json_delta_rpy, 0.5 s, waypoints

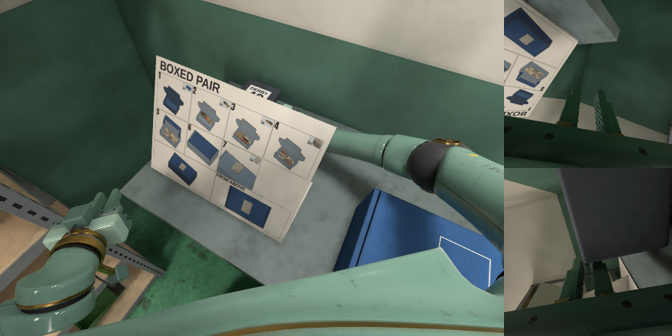R 623 -114 76, 67 74 0, 0 0 -100, 14. L 377 234 132, 90 3 -44, -6 100 -5, 20. Base. Head -12 57. Camera 117 -14 564, 53 -11 -84, -20 -98 0

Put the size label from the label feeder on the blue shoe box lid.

{"right": {"position": {"x": 0.6, "y": 0.3, "z": -0.2}, "grip": 0.05}, "left": {"position": {"x": -0.2, "y": 0.1, "z": 0.2}}, "base": {"forward": 0.0, "left": -0.1, "turn_left": 0.0}, "head": {"pan": -0.1, "tilt": -0.1}}
